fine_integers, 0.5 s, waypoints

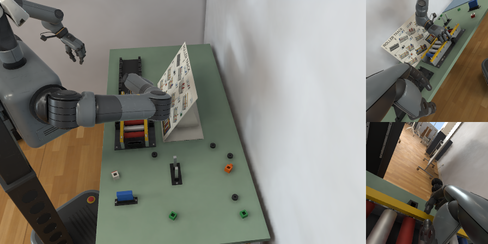R 400 44 828, -5 6 -100, -65 76 7, 3, tips 17 31 107, 25 56 109, 6 45 63, -14 42 57. L 408 417 953, 1 -1 -100, -50 86 -1, 14, tips 17 -25 124, 25 -67 125, 6 -44 75, -13 -41 66. Base. Camera -121 -949 1932, 47 51 -72, 74 -67 1
40036,4447,82777,10742,-29246,-1076,255,1667,3125,10684,2474,5594,10896,560,4465,6309,-1351,4235,5676,40770,41686,95311,-8169,30260,-133,1374,1682,-2546,12380,2536,-6744,12507,560,-4396,7451,-1316,-4071,6604,0,0,0

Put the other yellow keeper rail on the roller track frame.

40028,4454,82473,10718,-29218,-1093,836,1686,2596,10739,2537,6180,10904,560,4466,6404,-1328,4162,5716,40821,41711,95281,-8171,30267,-133,1419,1668,-2510,12406,2528,-6751,12506,560,-4397,7463,-1335,-4069,6615,-2,-2,2
